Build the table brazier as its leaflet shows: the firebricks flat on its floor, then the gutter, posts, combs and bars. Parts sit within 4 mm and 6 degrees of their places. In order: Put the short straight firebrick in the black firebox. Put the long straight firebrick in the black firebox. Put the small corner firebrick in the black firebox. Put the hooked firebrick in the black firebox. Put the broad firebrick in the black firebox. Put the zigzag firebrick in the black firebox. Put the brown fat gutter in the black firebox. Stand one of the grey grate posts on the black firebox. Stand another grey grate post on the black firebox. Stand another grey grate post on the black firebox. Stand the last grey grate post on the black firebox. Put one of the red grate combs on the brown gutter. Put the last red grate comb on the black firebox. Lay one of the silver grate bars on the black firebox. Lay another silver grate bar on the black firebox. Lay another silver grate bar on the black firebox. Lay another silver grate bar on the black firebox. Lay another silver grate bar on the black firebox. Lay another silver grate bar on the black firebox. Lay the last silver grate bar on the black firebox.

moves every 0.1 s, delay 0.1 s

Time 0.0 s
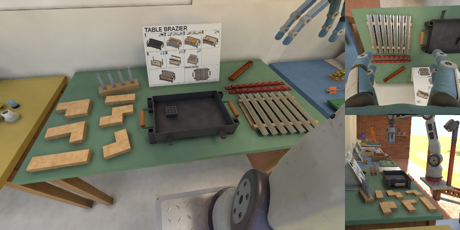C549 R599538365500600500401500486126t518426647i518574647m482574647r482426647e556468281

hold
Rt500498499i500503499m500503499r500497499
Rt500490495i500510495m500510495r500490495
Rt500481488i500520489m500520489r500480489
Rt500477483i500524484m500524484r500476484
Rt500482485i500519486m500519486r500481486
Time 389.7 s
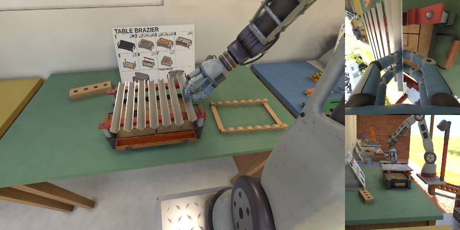C549 R514582351430571490570571510000t518494646i518507647m482506646r482494646e549470292

R499505499501500500500
R499505500
R500505500
R500505500
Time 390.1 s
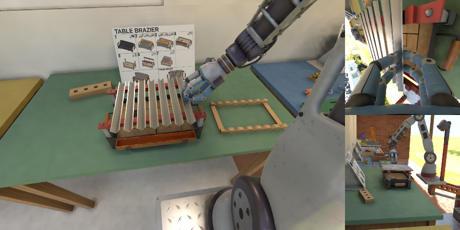C549 R513585351430571491570571511000t518494646i518507647m482506646r482494646e549471294

R500504500
R500499500
hold
hold
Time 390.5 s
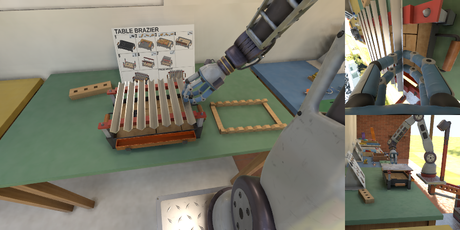C549 R513586351430571491570571511000t518494646i518507647m482506646r482494645e549471294

hold
R500500500
hold
Rt500511495i500484493m500485493r500514494
Rt500504499i500494498m500494498r500505498
Rt500499500i500500499m500501500r500499500
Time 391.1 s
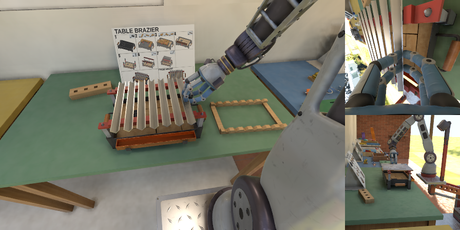C549 R513586351430571491570571511000t518494646i518507647m482506646r482494646e549471294

Ri500501500
Rt500500499
Rt500499500i500501500m500500499r500499500
Rt500498500i500502500m500502500r500498500
Rt500495500i500506499m500505500r500494500
Ri500505499m500505500r500495500
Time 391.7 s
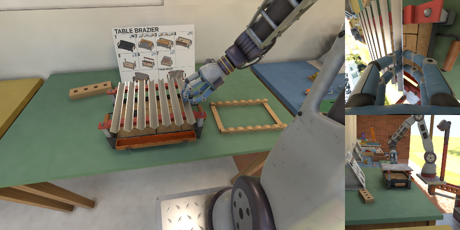C549 R513586351430571491570571511002t518491646i518510647m482509646r482491646e549471294

Ri500503500m500503500
hold
Rt500499500
Rr500500501
Ri500499500
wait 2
R503498501
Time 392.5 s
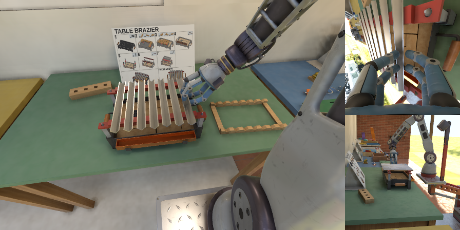C549 R513586351430571491570571511011t518486646i518513647m482513646r482486647e549471294

R506495502
R509491502
R511488501t500498500i500502500m500502500r500498500
R514486500500500498500t500496500i500504500m500504500r500496500
